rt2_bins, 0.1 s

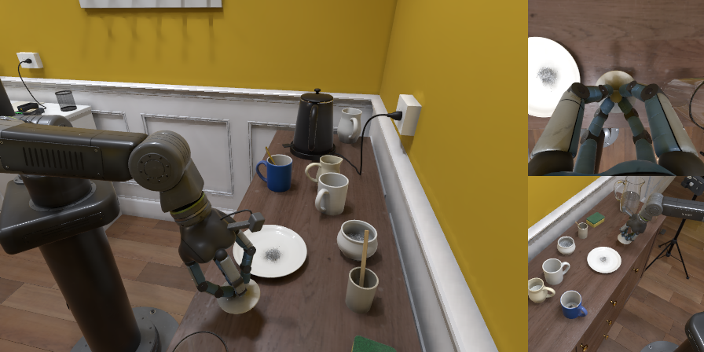R 269 -565 80, 27 -28 -92, -96 -2 -27, 16, tips 0 -17 146, 17 0 146, 1 15 146, -14 0 146. Camera 120 -894 500, 47 73 -50, 84 -54 0

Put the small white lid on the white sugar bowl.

0 135 130 132 127 126 128 253 128 128 128 128 128 128 128 128 128 128 128 128
